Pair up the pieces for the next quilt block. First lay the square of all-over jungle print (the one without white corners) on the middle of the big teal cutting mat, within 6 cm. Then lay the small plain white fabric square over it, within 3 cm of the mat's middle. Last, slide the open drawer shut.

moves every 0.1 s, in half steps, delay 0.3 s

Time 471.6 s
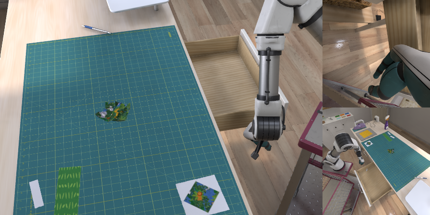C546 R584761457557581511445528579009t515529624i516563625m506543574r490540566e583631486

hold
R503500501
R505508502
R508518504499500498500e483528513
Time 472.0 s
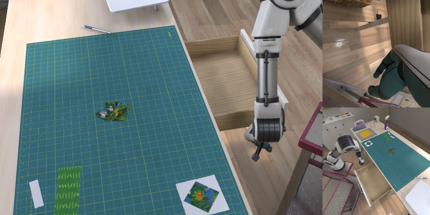C546 R584762457557581511445528578010t515529624i516564625m506543574r490540566e581634487

R511528502e474550527
R513538501499500496500e468564529
R515546501500498496500e464570524
R518552502500498496500e464584530
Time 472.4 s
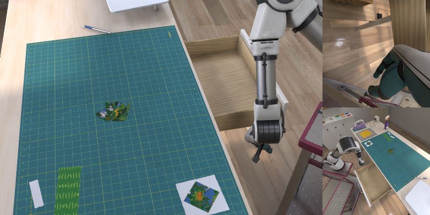C546 R585765458558581511445529578010t515529624i516564625m506543574r490540566e579636489

R520554503500498496500e466588530
R520550503500498496500
R518544502500498496500
R514534503499500496500
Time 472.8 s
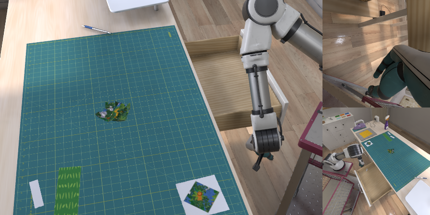C546 R588776458561578511446531578010t515529624i516564625m506543574r490540566e572651495

R511524500499500498500
R508512499
R504504500
hold
